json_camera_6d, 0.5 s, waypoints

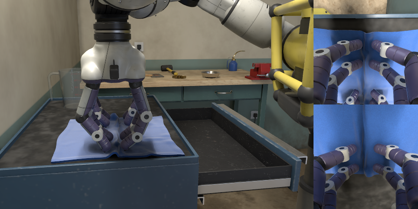R -126 38 898, 0 97 25, -99 3 -13, 41, tips 29 -34 235, 29 33 235, -29 32 235, -29 -32 235. L -100 85 711, 0 97 24, -99 4 -13, 21, tips 29 26 232, 29 -21 231, -29 -20 231, -29 21 231. Camera 1242, 0 -97 -24
{"right": {"position": [-0.126, 0.038, 0.898], "rotation": [0.139, 0.243, -0.960, -0.990, 0.033, -0.135], "gripper": 0.041, "thumb": [0.029, -0.034, 0.235], "index": [0.029, 0.033, 0.235], "middle": [-0.029, 0.032, 0.235], "ring": [-0.029, -0.032, 0.235]}, "left": {"position": [-0.100, 0.085, 0.711], "rotation": [0.138, 0.242, -0.960, -0.990, 0.036, -0.133], "gripper": 0.021, "thumb": [0.029, 0.026, 0.232], "index": [0.029, -0.021, 0.231], "middle": [-0.029, -0.020, 0.231], "ring": [-0.029, 0.021, 0.231]}}

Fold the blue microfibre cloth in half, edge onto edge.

{"right": {"position": [-0.126, 0.042, 0.899], "rotation": [0.139, 0.243, -0.960, -0.990, 0.032, -0.135], "gripper": 0.041, "thumb": [0.029, -0.033, 0.234], "index": [0.029, 0.034, 0.235], "middle": [-0.029, 0.035, 0.235], "ring": [-0.029, -0.033, 0.235]}, "left": {"position": [-0.100, 0.088, 0.712], "rotation": [0.138, 0.243, -0.960, -0.990, 0.036, -0.134], "gripper": 0.044, "thumb": [0.029, 0.035, 0.235], "index": [0.029, -0.035, 0.235], "middle": [-0.029, -0.034, 0.235], "ring": [-0.029, 0.035, 0.235]}}
